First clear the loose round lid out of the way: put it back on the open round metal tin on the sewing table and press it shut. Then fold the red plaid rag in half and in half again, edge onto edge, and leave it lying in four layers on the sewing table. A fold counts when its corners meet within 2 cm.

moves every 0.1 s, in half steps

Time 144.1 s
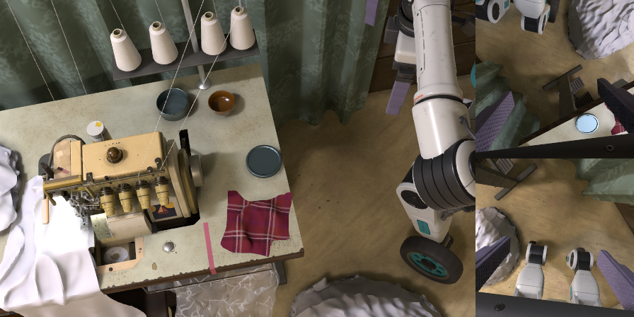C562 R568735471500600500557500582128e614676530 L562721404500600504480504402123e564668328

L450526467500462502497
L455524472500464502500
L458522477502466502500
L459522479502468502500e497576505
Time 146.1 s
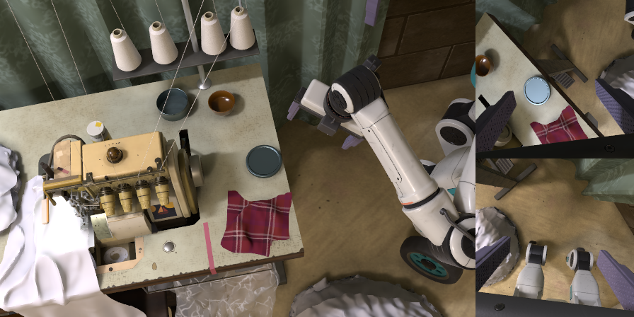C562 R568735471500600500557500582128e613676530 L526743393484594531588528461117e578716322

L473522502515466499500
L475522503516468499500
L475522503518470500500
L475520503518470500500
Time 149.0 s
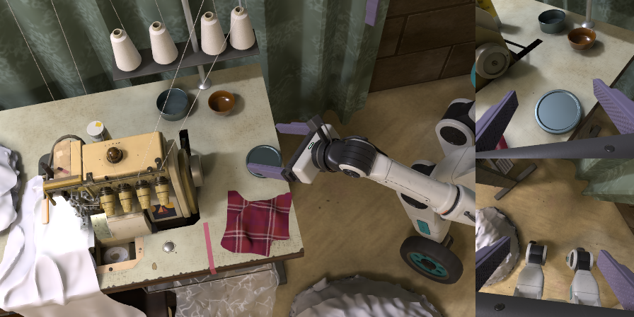C562 R568735471500600500557500582128e613676530 L496776401432559544555500584111e611756350

L478578510
L489562506
L495550503
L498540500
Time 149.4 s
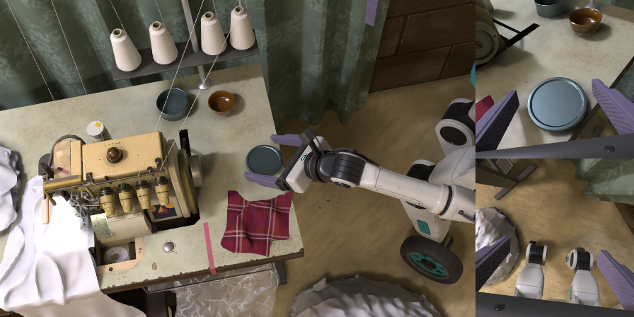C562 R568735471500600500557500582128e613676530 L494789402432559544555500584108e612758353

L500522500
hold
hold
L502504498498500498460
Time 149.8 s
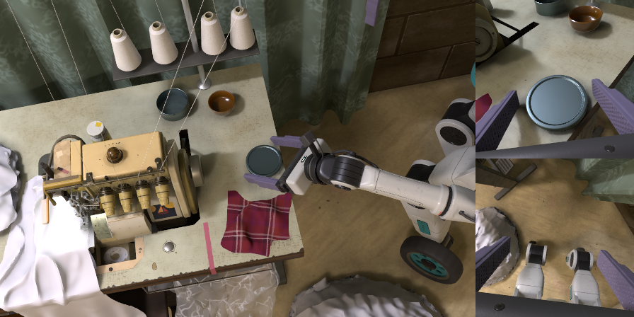C562 R568735471500600500557500582128e613676530 L494790402432558545555500584108e612758353

L504500499498500498460
L504498499498500498460
L502498498500500500460
L500498500500500500490
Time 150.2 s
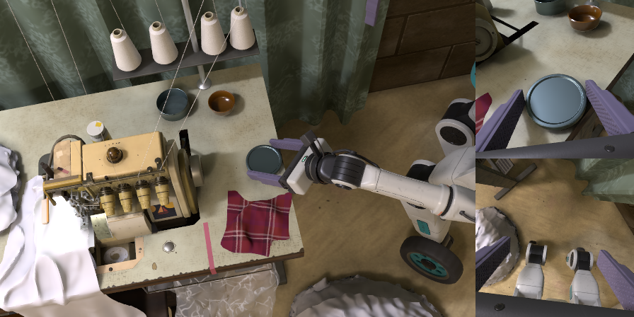C562 R568735471500600500557500582128e613676530 L494789402432558544555500584090e612758353

L500500500500500500490
L500500500500500500490
L498494502
L488460508
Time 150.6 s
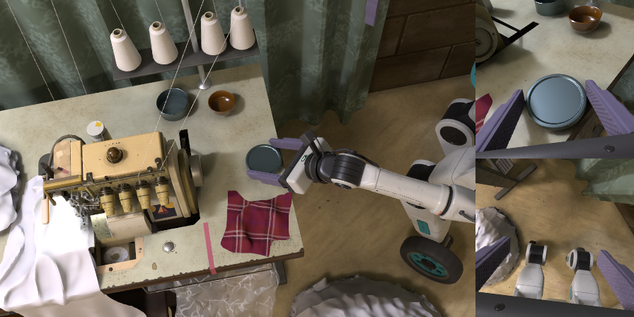C562 R568735471500600500557500582128e613676530 L494788402432559544555500584089e612758353

L474428519
L451438537
L432466551
L422486559
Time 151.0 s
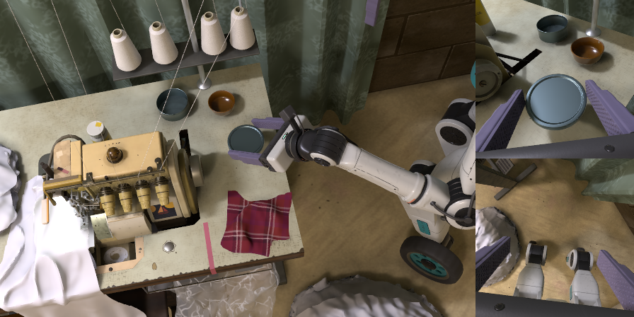C562 R568735471500600500557500582128e613676530 L482777411432559544555500584089e598759356

L420496561
L420500561
L420500561e422494559
L420500561e425488564
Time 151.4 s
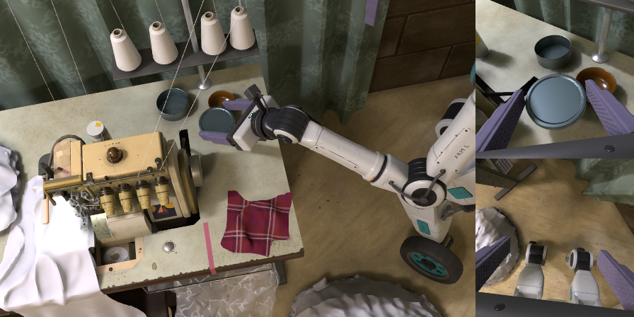C562 R568735471500600500557500582128e613676530 L464777425432559544555500584089e579758368

L426500558
L456498536
L487500512
hold
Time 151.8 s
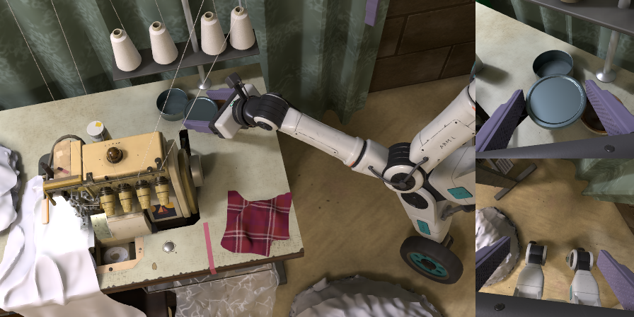C562 R568735471500600500557500582128e613676530 L456776431432559544555500584089e570756376

hold
hold
hold
L476502515
L455504529
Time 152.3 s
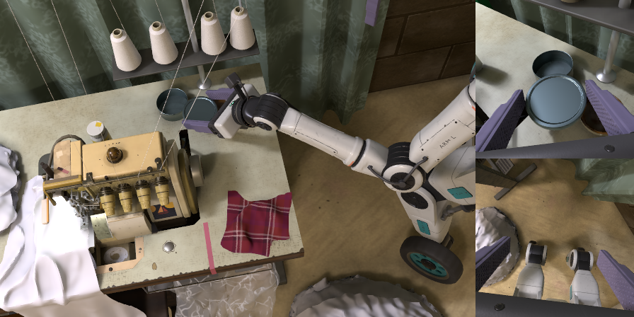C562 R569735471500600500557500582128e613676530 L454777432432558545555500584089e569755377

L448504534
L448504532
L448504534
L448506532
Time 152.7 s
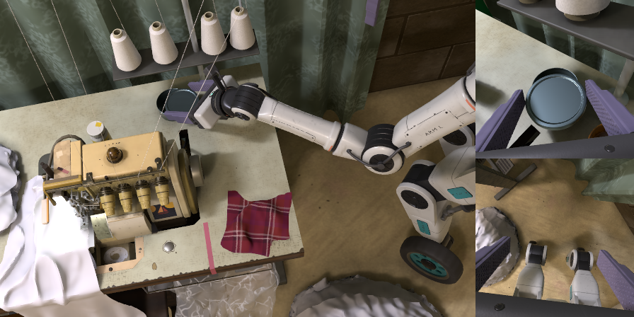C562 R568735471500600500557500582128e613676530 L443778440432559545555500583089e559749385

L458508526
L472512519
L486516509
L495518503
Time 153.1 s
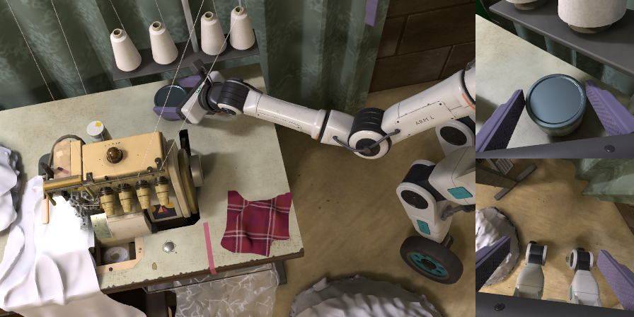C562 R568735471500600500557500582128e613676530 L436781444432559544555500584089e553744391

L502512498
L507508495
L507514495
L505524497
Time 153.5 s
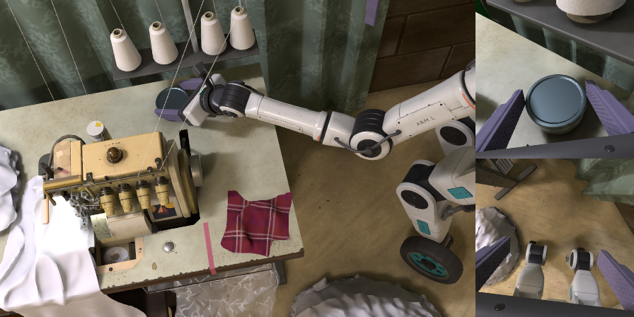C562 R568735471500600500557500582128e613676530 L437782444432558545555500584090e554745390

L502526498
L503534496
hold
hold
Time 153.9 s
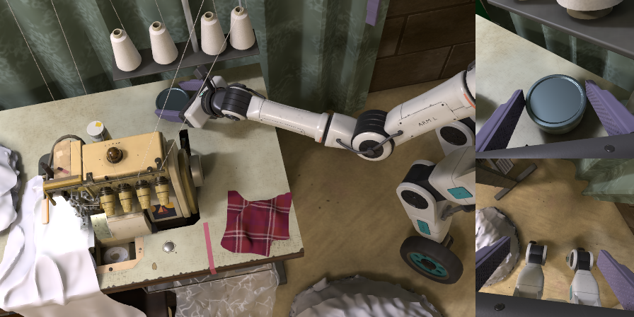C562 R569735471500600500557500582128e613676530 L437783444431556546555500584090e554745390

hold
L503522496e500500510
L502510498
L502498498
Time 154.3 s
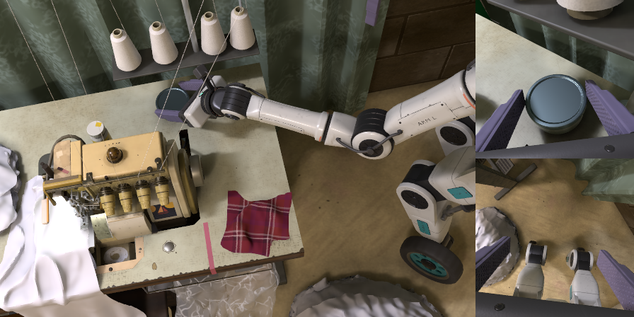C562 R569735471500600500557500582128e613676530 L437783444431557545555500584089e555745391

L500488498
hold
hold
L500496500
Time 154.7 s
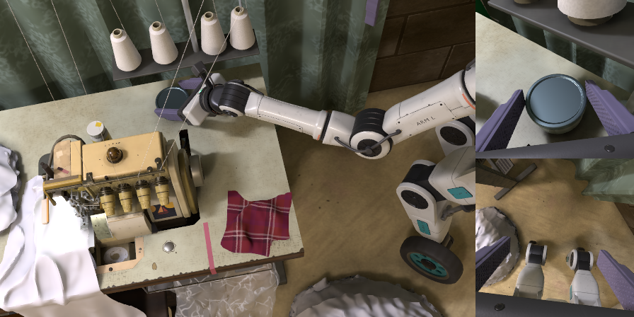C562 R568735471500600500557500582128e613676530 L437781443432559544555500584089e554745391

hold
hold
L500500500
L500502500
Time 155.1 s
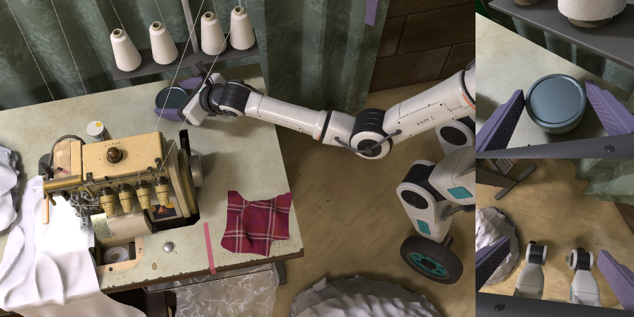C562 R568735471500600500557500582128e613676530 L437781443432559544555500584089e554745391

L500506500
L500512502500500500510
hold
hold
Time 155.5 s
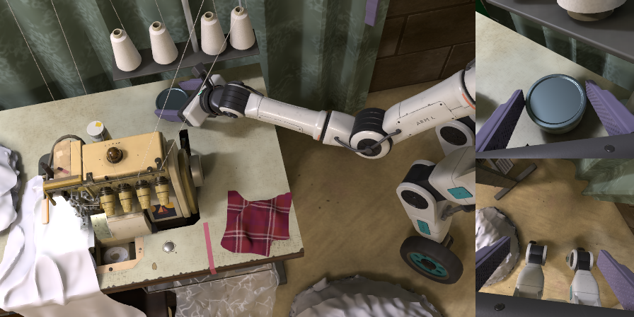C562 R568735471500600500557500582128e613676530 L437783444432559544555500584099e554745391

hold
L505498497
L526474483499498496500
L548452465496498491500
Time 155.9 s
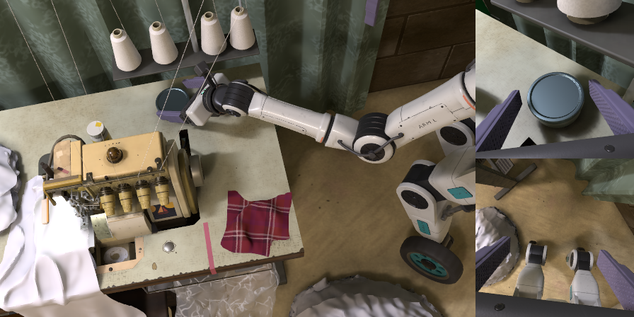C562 R568735471500600500557500582128e613676530 L439780442433560544554500584099e556746389

L568458451494496489500
L580480441493496486497e542530454
L583492436491496484500
L579494433492494482500
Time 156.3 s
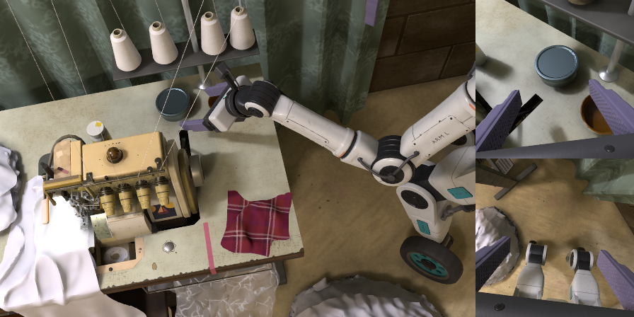C562 R568735471500600500557500582128e613676530 L457774428438569537551499586099e564752379

L571496425490492478500
L562498419489490473482e503484435
L553498413488488469500e491474437
L548500408487488467491e484470450
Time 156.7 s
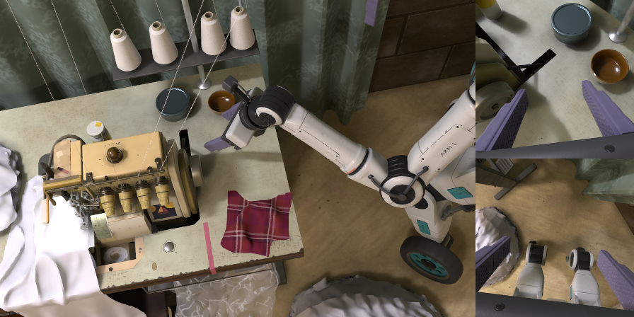C562 R568735471500600500557500582128e613676530 L470773410450583527543497590071e566750366

L543502403487486465500e479460443
L539502402487486465490e478446432
L539502400487486465500e478436428
L539502400487486467490e483436435
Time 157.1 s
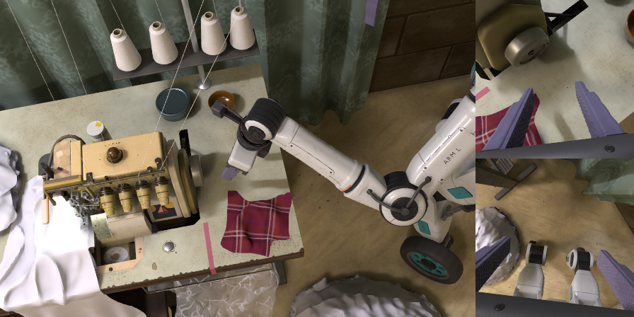C562 R568735471500600500557500582128e613676530 L479774388471595514532496595051e562740352

L539502402487486467500e485438444
L539502402487486467490e487430444
L539500402487486467500e487418444
L535500409490480469500e489422455
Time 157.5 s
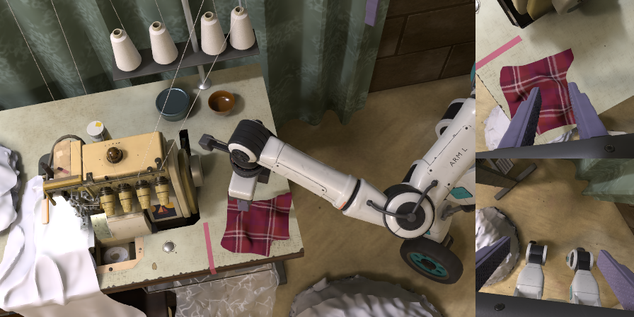C562 R568735471500600500557500582128e613676530 L487774367494600502521499598040e560724339

L522500443496446481500e493448474
L506500481499410494500e495480493
L500500498498394498500e498498502
L500500502500390500500e498498500
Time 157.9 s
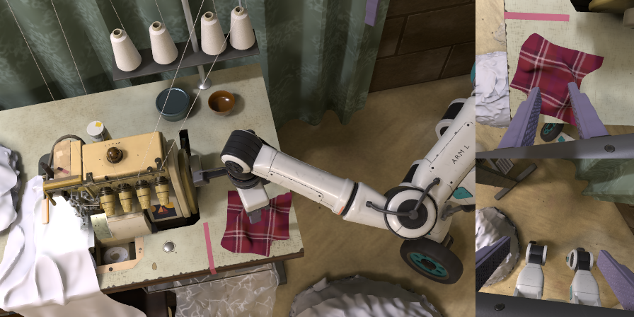C562 R568735471500600500557500582128e613676530 L489774362500600500455500589040e559718336

L500500500500390500500
L500500500500392500500e500498500
L500500502500392500500
L500500500500398500500e500504502
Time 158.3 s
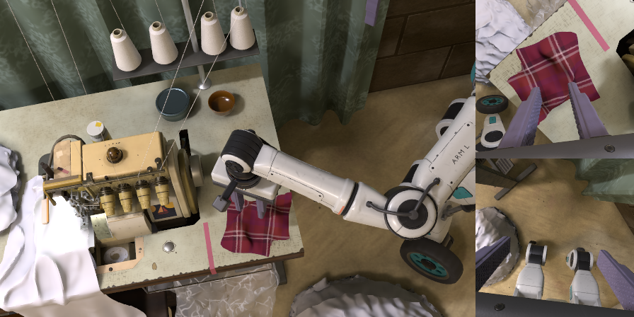C562 R568735471500600500557500582128e613676530 L489774362500600500404500528040e559718336

L500502500500436500500
hold
hold
L500500500500500500500
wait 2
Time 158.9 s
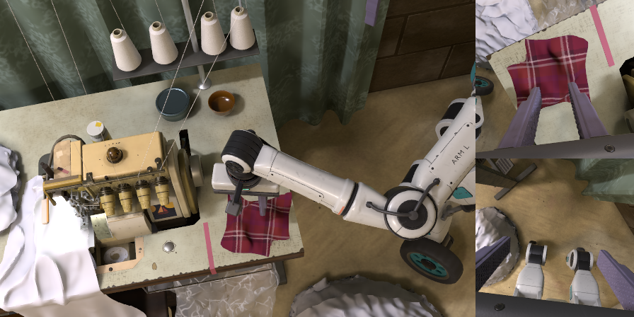C562 R568735471500600500557500582128e613676530 L489774362500600500400500509040e559718336

L500532500
L500564500
L500566500
L500552500
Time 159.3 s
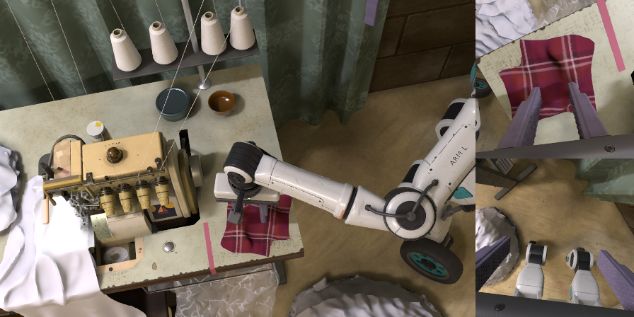C562 R568735471500600500557500582128e613676530 L489786362500600500400500509040e560722337

L500542500
L503536505500498500500
L515520517500486500500
L526506534500474500500
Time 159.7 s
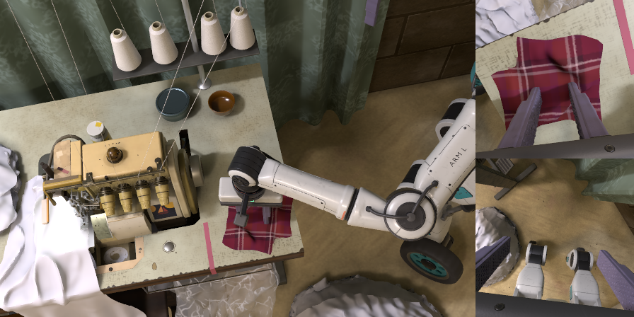C562 R568735471500600500557500582128e613676530 L491792365500600500400500502040e561725338

L532502543500468500500
L532502541500468500500
L521502525500480500500
L509496508
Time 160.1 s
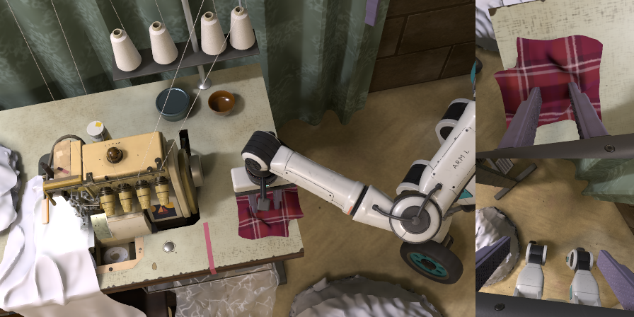C562 R568735471500600500557500582128e613676530 L497791372499600500401499484040e564728338

L508468502500500502500
L515440499500502508503
L520452500504504519500e544496464
L524480501506506530505e575522465
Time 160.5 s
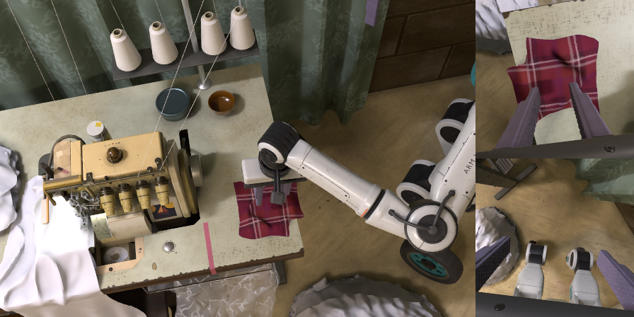C562 R568735471500600500557500582128e613676530 L500783372488599502402489486045e569726333

L531500500505506536500
L533504499505504536500
L535504499505504536500
L535506499502506537505
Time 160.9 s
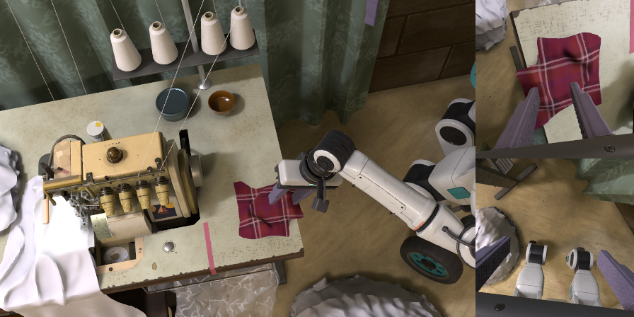C562 R568735471500600500557500582128e613676530 L507783372461592506408462488050e593735328

L535506499502506537500
L535504499505504536500
L535506499505504536500
L533506499504506538504
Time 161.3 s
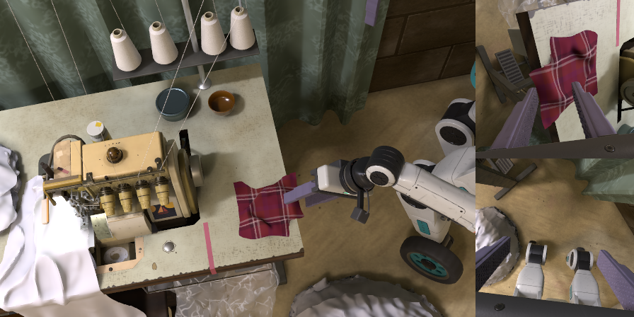C562 R568735471500600500557500582128e613676530 L515784371437577511422438490054e622740331

L533506501504506538500e631502558
L528506502505504536500e617506576
L511514504504504531500e577512569
L495524505503504523500e536520554
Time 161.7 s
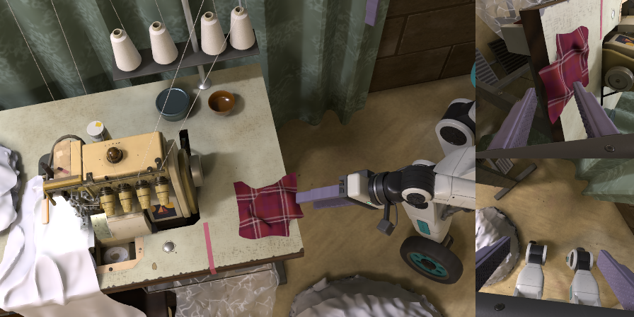C562 R568735471500600500557500582128e613676530 L519787372421559515439421491054e646741345

L474528507501502513500e498536547
L461528508501500504503e472542535
L472518506e474526517
Le489508504
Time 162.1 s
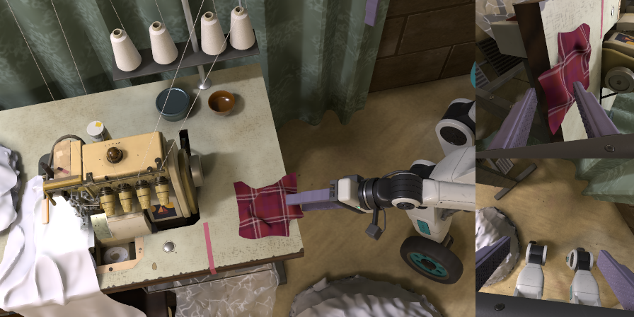C562 R568735471500600500557500582128e613676530 L514791373419556516443419490057e643748352

L500500500
hold
hold
hold
L488496498
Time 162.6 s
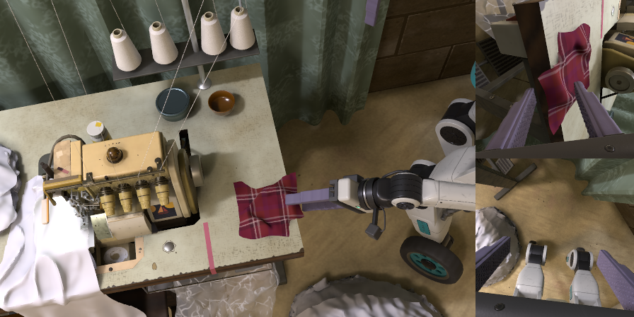C562 R568735471500600500557500582128e613676530 L513791373419556516442419490057e643748352

L476488497
L482470496
L494458499500500500460
L502472500500500500460e498496491
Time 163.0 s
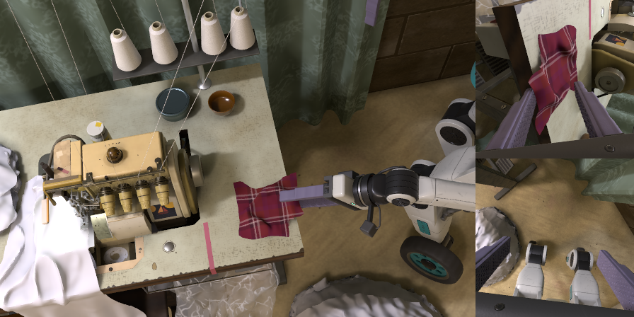C562 R568735471500600500557500582128e613676530 L510785372419556516442419490057e640749351

L504494501500500500460e501496494
L506508501500500500460e506498501
L508510502500500500474e509498506
L510510502e509496506
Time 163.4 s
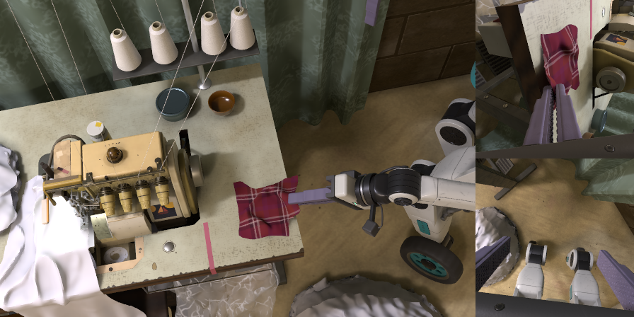C562 R568735471500600500557500582128e613676530 L512786373419556516442419490002e641748351

L508508502e509496504
L506506501e506498501
L502502500
L500500500
hold
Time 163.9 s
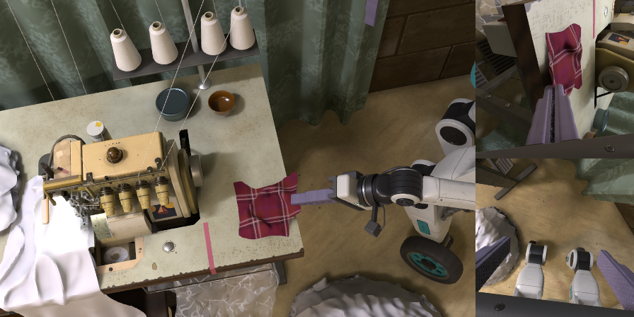C562 R568735471500600500557500582128e613676530 L513787373419556516442419490002e642748351

L500498500500498498500
L498490502499496487500
L498480500497492475500
L496476499496490469500
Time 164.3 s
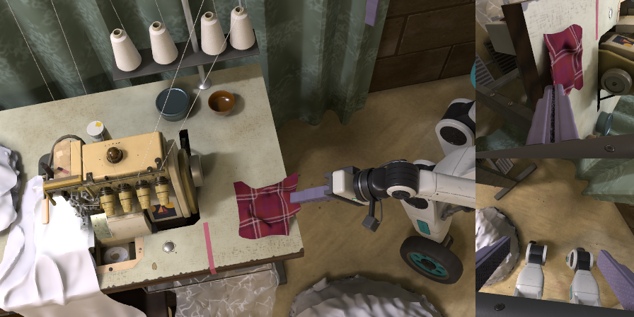C562 R568735471500600500557500582128e613676530 L513785373424564513435425489002e638751352

L494476499497492467500e412518473
L492476498497492467500
L490476498497492467500
L486478497497494467500
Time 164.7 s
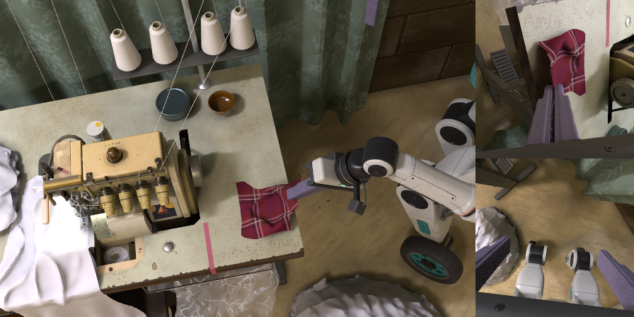C562 R568735471500600500557500582128e613676530 L511779373441580507420442486002e617754347

L484480497497496465500
L478482495497498465500e381466465
L475484495499498467500e388446458
L475488495501498467500e399440465
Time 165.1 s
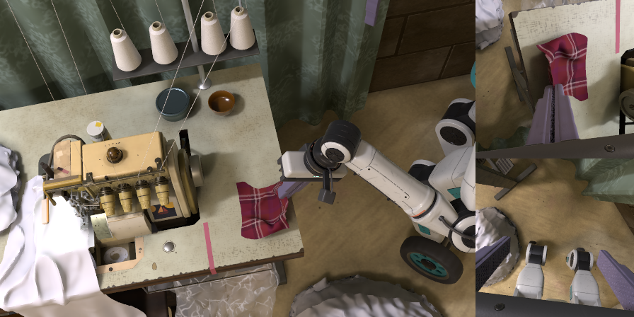C562 R568735471500600500557500582128e613676530 L506775372464593504408465485002e591747340

L475490495503498468500e410438473
L472492496505500468500e419434479
L472494496506500471500e430434485
L483496494504500482500e458460493
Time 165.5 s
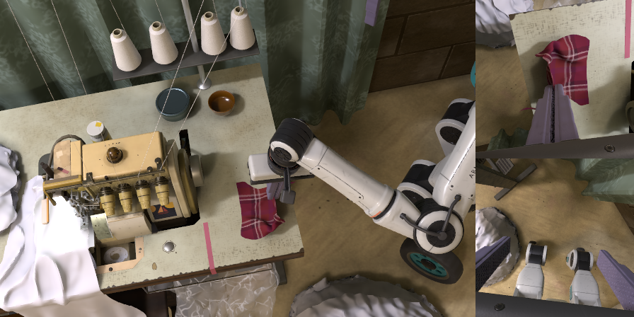C562 R568735471500600500557500582128e613676530 L500773371488599506402489484002e572732335

Le490488498
hold
hold
hold
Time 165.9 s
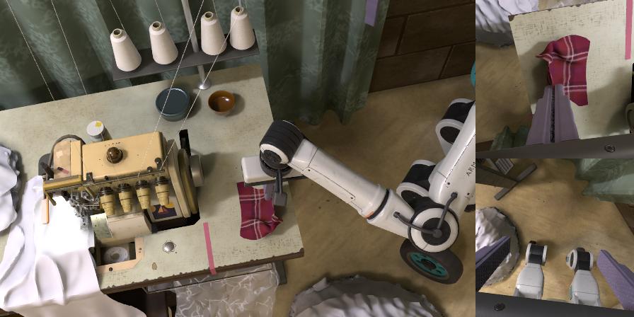C562 R568735471500600500557500582128e613676530 L500773370490599507402491484002e571731335

hold
hold
hold
hold
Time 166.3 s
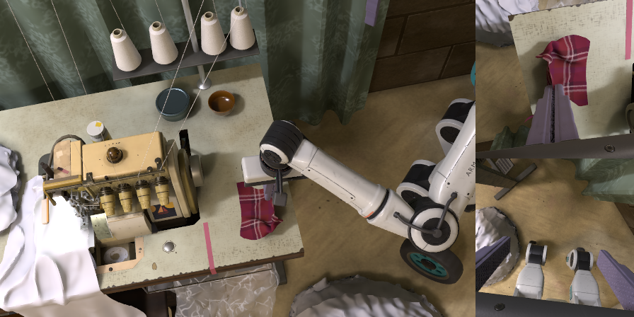C562 R568735471500600500557500582128e613676530 L500773370490599507402491484002e571731335

hold
hold
hold
hold
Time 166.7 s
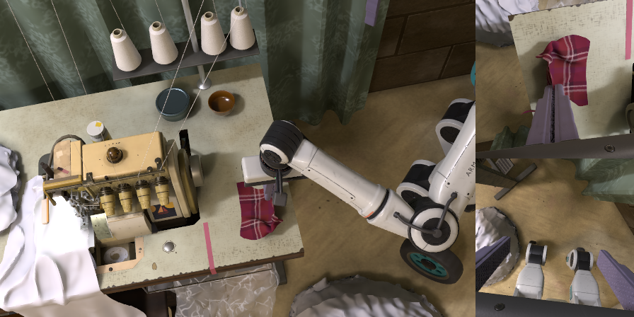C562 R568735471500600500557500582128e613676530 L500773370490599507402491484002e571731335

hold
hold
hold
hold
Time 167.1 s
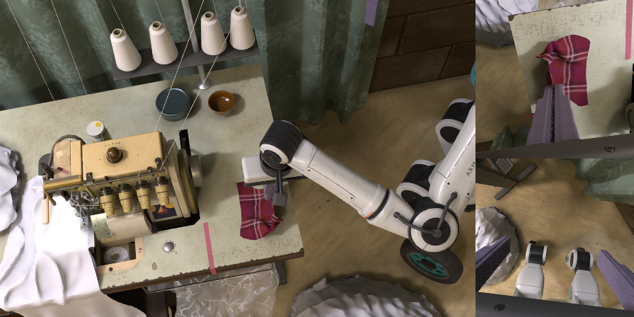C562 R568735471500600500557500582128e613676530 L500773370490599507402491484002e571731335

L496500501507492487500e482482498
L493502503513484476500e464462498
L490500500514480472500e459456500
L492500500514480474500e463460502
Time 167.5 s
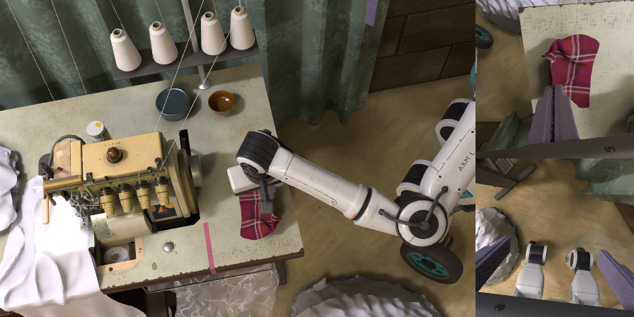C562 R568735471500600500557500582128e613676530 L498774371506599515404510472002e564724335

L492500500514480474500e463464509
L490502500514480474500e464472517
L486504499515478477500e465480521
L482506498515478479500e468486526
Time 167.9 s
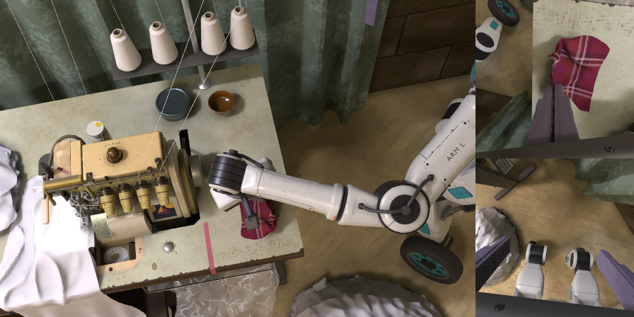C562 R568735471500600500557500582128e613676530 L496774371522594528414532460002e556718339

L474510497517476485500
L468514497516476493500
L478512499509484498500
hold
